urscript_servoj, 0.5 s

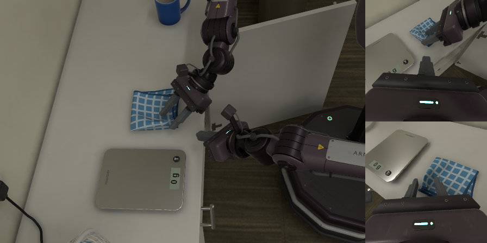R joints 57 79 -85 116 -12 -44 -78, 557 -351 759, 78 -14 -61, -17 -99 0, 42. L joints 79 8 -99 74 -23 6 -118, 543 -231 793, 16 -81 -56, -98 -6 -20, 0. Torso joints 585. Camera 898 213 1734, -31 -45 -84, -75 66 -8
servoj([0.9904, 1.3865, -1.4898, 2.0175, -0.2173, -0.7596, -1.3585]) # right
rq_move(157) # right
servoj([1.3727, 0.1362, -1.7257, 1.2890, -0.3951, 0.1016, -2.0574]) # left
rq_move(255) # left
set_torso([0.585])

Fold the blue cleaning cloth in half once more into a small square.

servoj([0.9921, 1.3878, -1.4867, 2.0178, -0.2278, -0.7566, -1.3510]) # right
rq_move(255) # right
servoj([1.3723, 0.1358, -1.7255, 1.2887, -0.3952, 0.1002, -2.0564]) # left
